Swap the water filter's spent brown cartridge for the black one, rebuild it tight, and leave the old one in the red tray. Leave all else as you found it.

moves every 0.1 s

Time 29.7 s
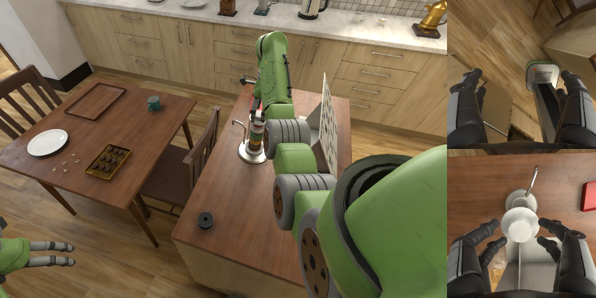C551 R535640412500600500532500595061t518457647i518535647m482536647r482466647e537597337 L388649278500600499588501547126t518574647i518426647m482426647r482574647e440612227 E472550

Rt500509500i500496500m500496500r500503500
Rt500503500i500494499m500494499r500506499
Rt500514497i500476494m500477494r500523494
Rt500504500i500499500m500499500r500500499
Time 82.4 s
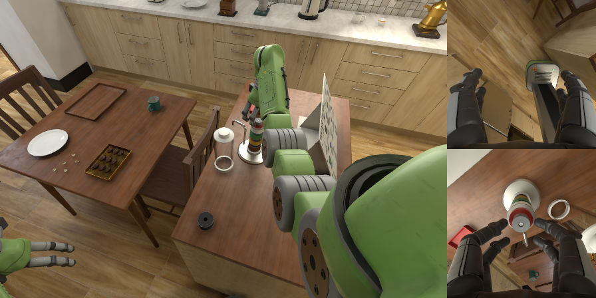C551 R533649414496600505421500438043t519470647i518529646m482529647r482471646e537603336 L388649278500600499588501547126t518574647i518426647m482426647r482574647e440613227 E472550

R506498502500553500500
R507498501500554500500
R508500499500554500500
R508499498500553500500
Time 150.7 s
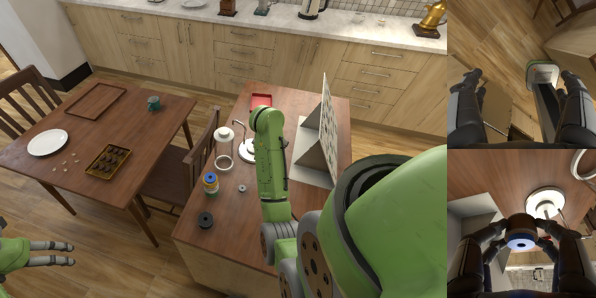C550 R544659384525588540415500553040t519472646i518528646m482528646r482471646e536638291 L388648278500600499588501547126t518574647i518426647m482426647r482574647e440612227 E472550

R505530486499518500500
R505531485499519500500
R504533485499519501500
R503535486500518501500
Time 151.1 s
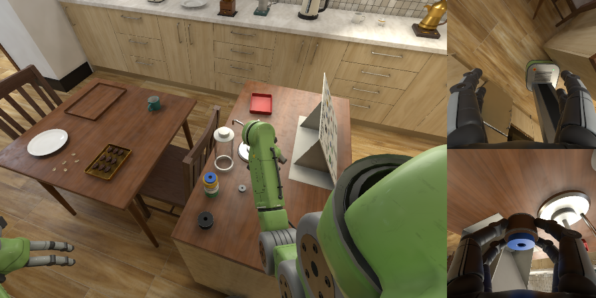C550 R547673378534589531433500574040t519472646i518528646m482528646r482471646e535641287 L388649278500600499588501547126t518574647i518426647m482426647r482574647e440612227 E472550

R503537488500516500500
R503535491500513500500
R502529495500507501500
R501520498500503501500
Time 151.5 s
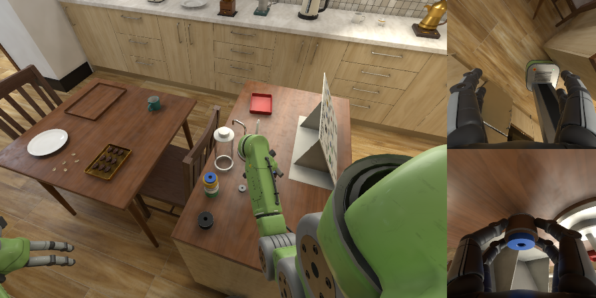C550 R548687376538589525445500583040t519472646i518528646m482528646r482471646e535643285 L388649278500600499588501547126t518574647i518426647m482426647r482574647e440612227 E472550

R501514499
R501510498
R500508498
R499506498
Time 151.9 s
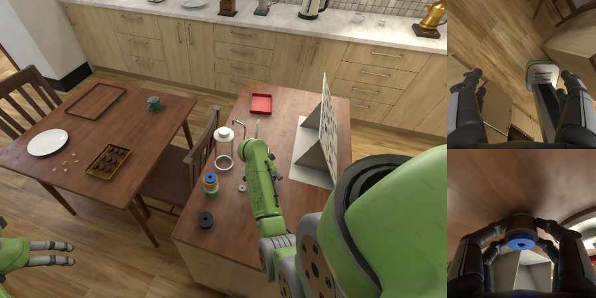C550 R548692375538589525445500584040t519472646i518528646m482528646r482471646e535644284 L388648278500600499588501547126t518574647i518426647m482426647r482574647e440612227 E472550

R500504499
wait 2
R500499499
Rt500509498i500486497m500486497r500514497
Rt500503499i500495499m500495499r500505499
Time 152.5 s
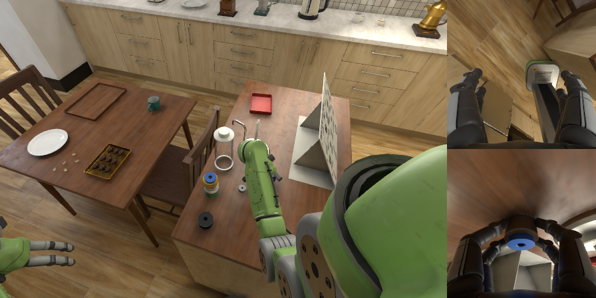C550 R548693375538589525445500584040t519472646i518528646m482528646r482471646e535644284 L388649278500600499588501547126t518574647i518426647m482426647r482574647e440612227 E472550

Rt500499500i500501500m500501500r500499500
Rt500499500i500501500m500501500r500499500
Rt500498500i500502500m500502500r500499500
Rt500498500i500502500m500502500r500498500
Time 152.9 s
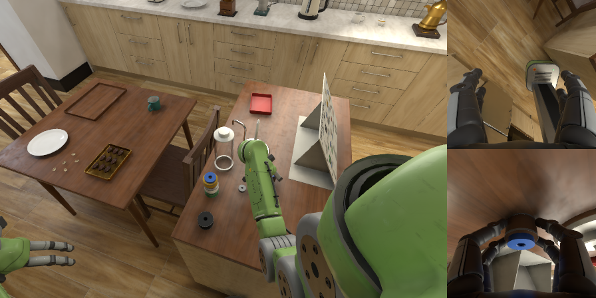C550 R548693375538589525445500584045t519469646i518531646m482531646r482468646e535644284 L388649278500600499588501547126t518574647i518426647m482426647r482574647e440612227 E472550

Rt500494500i500506500m500506500r500495500
Rt499493500i500508500m500507500r500492500
Ri500506500r500495500
hold
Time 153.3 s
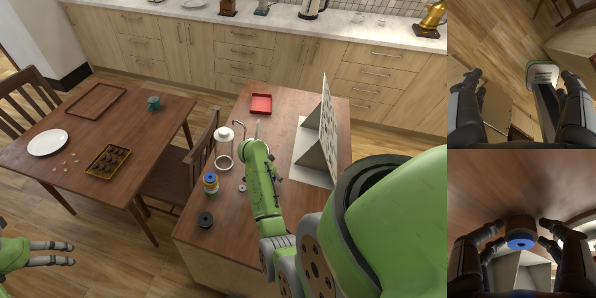C550 R548693375538589525445500584059t518462646i518538646m482537646r482462646e535644284 L388649278500600499588501547126t518574647i518426647m482426647r482574647e440612227 E472550

hold
hold
R496490497
R493481494
R491476492500500501500
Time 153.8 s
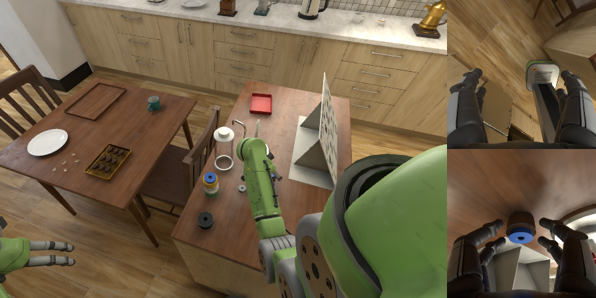C550 R546688374538589525445500584059t518462646i518538646m482538646r482462646e535644283 L388649278500600499588501547126t518574647i518426647m482426647r482574647e440612227 E472550

R492476493498501503500
R497478497493502510500
R503481501489503516500
R509484506487503520500
